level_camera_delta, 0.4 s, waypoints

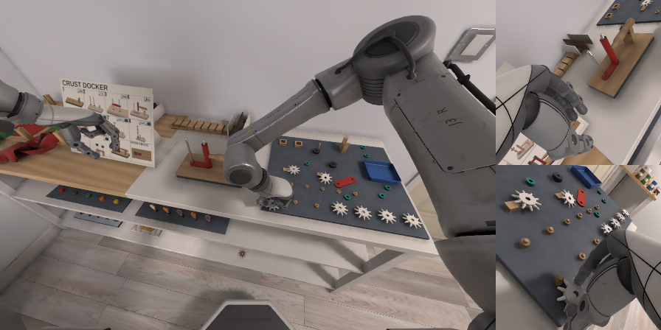R 89 501 313, 0 100 0, 100 0 9, 19, tips 15 20 123, 19 63 126, 7 48 68, -11 46 60. L -403 328 376, 0 100 0, -63 0 -78, 30, tips 15 -28 135, 26 -74 136, 7 -74 135, -11 -44 71. Base. Head 0 46. Camera 531, 0 72 70, 100 0 0

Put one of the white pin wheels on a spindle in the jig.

R499498501500500500485t501513498i502489494m500500500r500499500 L500500500500500500499t500500500r500500500 B500500500 E500500
